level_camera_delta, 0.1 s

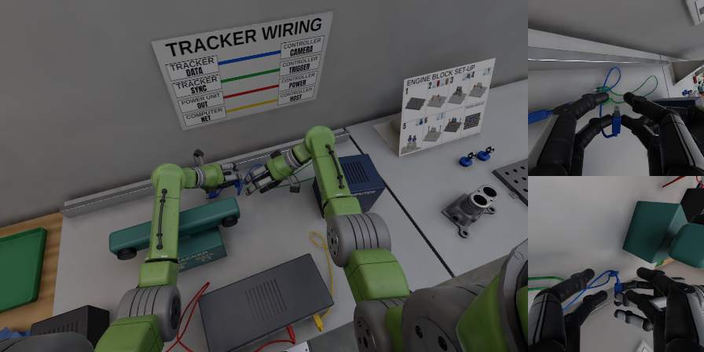R -31 699 448, -72 68 -14, -54 -68 -50, 59, tips 18 -38 147, 18 38 147, -18 21 147, -18 -21 147. L -103 709 493, 56 67 49, 76 -65 1, 19, tips 18 18 147, 18 -18 146, -18 -11 145, -18 13 145. Base. Head -6 55. Camera 1669, 0 82 57, 100 0 0

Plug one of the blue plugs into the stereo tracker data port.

R500500500500500500501t500500500i500500500r500500500 L503499499495493494501i500501501m500516493r500486494 B500500500 E500500
